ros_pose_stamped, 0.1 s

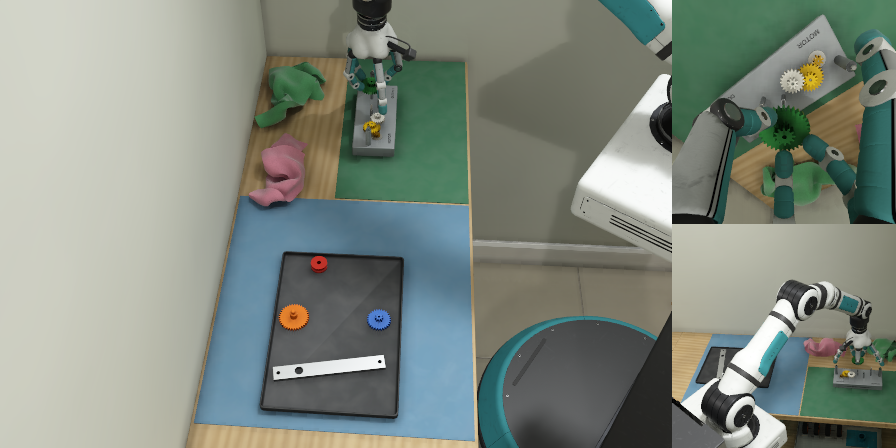R 707 7 135, 0 0 -100, 85 53 0, 35, tips 0 -24 147, 90 -29 145, 16 22 147, -16 21 147, -96 -31 142. Camera -72 1106 1307, 40 -49 -78, -80 -60 -3
pose: {position: {x: 0.7067, y: 0.0066, z: 0.1348}, orientation: {x: -0.486, y: -0.874, z: 0.000, w: 0.002}}
gripper: {position: 0.0353}
thumb: {thumb_x: 0.0000, thumb_y: -0.0238, thumb_z: 0.1469}
index: {index_x: 0.0901, index_y: -0.0292, index_z: 0.1449}
middle: {middle_x: 0.0155, middle_y: 0.0217, middle_z: 0.1470}
ring: {ring_x: -0.0155, ring_y: 0.0214, ring_z: 0.1466}
little: {little_x: -0.0962, little_y: -0.0313, little_z: 0.1423}

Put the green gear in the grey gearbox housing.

pose: {position: {x: 0.7090, y: 0.0054, z: 0.1257}, orientation: {x: -0.485, y: -0.874, z: 0.001, w: -0.001}}
gripper: {position: 0.0203}
thumb: {thumb_x: 0.0000, thumb_y: -0.0132, thumb_z: 0.1422}
index: {index_x: 0.0898, index_y: -0.0292, index_z: 0.1450}
middle: {middle_x: 0.0097, middle_y: 0.0135, middle_z: 0.1430}
ring: {ring_x: -0.0109, ring_y: 0.0146, ring_z: 0.1430}
little: {little_x: -0.0959, little_y: -0.0312, little_z: 0.1425}
